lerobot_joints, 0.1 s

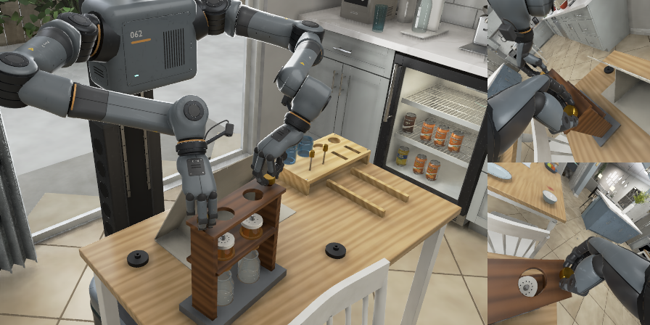R joints 70 69 -84 119 44 -78 104, 591 -197 307, 0 1 -100, 88 -48 0, 22, tips 17 26 124, 25 65 124, 6 65 125, -14 43 56. L joints 67 50 -64 97 106 -61 -44, 554 26 305, 0 0 -100, 11 99 0, 21, tips 17 -27 124, 25 -63 124, 6 -64 124, -14 -43 56. Torso joints 740. Base. Camera 1259 -703 937, -64 58 -51, 66 75 3
{"right_j1.pos": 70.4, "right_j2.pos": 68.5, "right_j3.pos": -83.8, "right_j4.pos": 118.6, "right_j5.pos": 44.3, "right_j6.pos": -77.9, "right_j7.pos": 104.4, "right_grip.pos": 23, "right_thumb_x.pos": 16.8, "right_thumb_y.pos": 26.5, "right_thumb_z.pos": 123.9, "right_index_x.pos": 25.1, "right_index_y.pos": 64.7, "right_index_z.pos": 124.4, "right_middle_x.pos": 5.6, "right_middle_y.pos": 65.0, "right_middle_z.pos": 124.6, "right_ring_x.pos": -13.6, "right_ring_y.pos": 43.1, "right_ring_z.pos": 56.4, "left_j1.pos": 67.1, "left_j2.pos": 50.2, "left_j3.pos": -64.2, "left_j4.pos": 97.0, "left_j5.pos": 106.1, "left_j6.pos": -61.2, "left_j7.pos": -44.2, "left_grip.pos": 22, "left_thumb_x.pos": 16.9, "left_thumb_y.pos": -26.5, "left_thumb_z.pos": 123.6, "left_index_x.pos": 25.0, "left_index_y.pos": -63.1, "left_index_z.pos": 124.2, "left_middle_x.pos": 5.6, "left_middle_y.pos": -64.3, "left_middle_z.pos": 124.3, "left_ring_x.pos": -13.6, "left_ring_y.pos": -43.0, "left_ring_z.pos": 56.1, "t1.pos": 739.9, "forward.pos": 0.0, "left.pos": 0.0, "turn_left.pos": 0.0}

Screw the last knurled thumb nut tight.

{"right_j1.pos": 70.8, "right_j2.pos": 63.9, "right_j3.pos": -82.4, "right_j4.pos": 115.5, "right_j5.pos": 47.6, "right_j6.pos": -87.4, "right_j7.pos": 113.7, "right_grip.pos": 7, "right_thumb_x.pos": 17.8, "right_thumb_y.pos": 43.6, "right_thumb_z.pos": 119.7, "right_index_x.pos": 25.1, "right_index_y.pos": 58.9, "right_index_z.pos": 123.1, "right_middle_x.pos": 5.6, "right_middle_y.pos": 57.0, "right_middle_z.pos": 121.6, "right_ring_x.pos": -13.5, "right_ring_y.pos": 43.3, "right_ring_z.pos": 56.1, "left_j1.pos": 67.1, "left_j2.pos": 50.3, "left_j3.pos": -64.2, "left_j4.pos": 97.0, "left_j5.pos": 106.1, "left_j6.pos": -61.2, "left_j7.pos": -44.3, "left_grip.pos": 6, "left_thumb_x.pos": 18.6, "left_thumb_y.pos": -51.6, "left_thumb_z.pos": 115.6, "left_index_x.pos": 24.0, "left_index_y.pos": -50.3, "left_index_z.pos": 119.9, "left_middle_x.pos": 5.6, "left_middle_y.pos": -51.2, "left_middle_z.pos": 118.9, "left_ring_x.pos": -13.4, "left_ring_y.pos": -43.1, "left_ring_z.pos": 56.1, "t1.pos": 739.9, "forward.pos": 0.0, "left.pos": 0.0, "turn_left.pos": 0.0}
